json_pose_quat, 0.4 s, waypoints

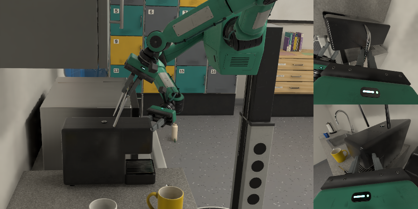R 474 413 183, 61 76 -21, 78 -62 1, 39. L 557 473 344, 49 -14 -86, 87 -1 50, 11. Camera 608 1751 712, -12 -94 -31, -99 11 4
{"right": {"position": [0.474, 0.413, 0.183], "rotation": [0.270, -0.700, -0.339, -0.567], "gripper": 0.039}, "left": {"position": [0.557, 0.473, 0.344], "rotation": [0.229, 0.697, 0.666, 0.134], "gripper": 0.011}}

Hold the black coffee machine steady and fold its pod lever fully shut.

{"right": {"position": [0.478, 0.413, 0.183], "rotation": [0.268, -0.701, -0.335, -0.570], "gripper": 0.038}, "left": {"position": [0.516, 0.474, 0.318], "rotation": [0.179, 0.705, 0.682, 0.080], "gripper": 0.008}}
